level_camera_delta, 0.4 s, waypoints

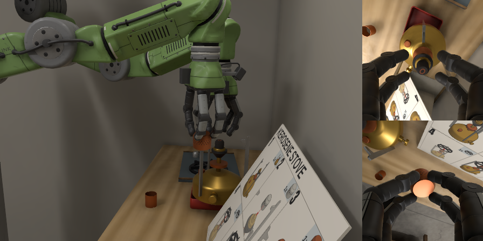R 50 180 688, 0 100 0, 32 0 -95, 9, tips 19 -11 144, 18 15 145, -18 17 146, -18 -17 145. L 99 219 857, 0 100 0, 96 0 27, 39, tips 19 27 146, 18 -27 147, -18 -28 147, -18 28 147. Base. Camera 427, 0 22 97, 100 -2 0

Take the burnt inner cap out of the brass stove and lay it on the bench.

R500500500500500500491t497515493i504466479m503462475r503537477 L501523499500499500501t500500500i500500500m500500500r500501500
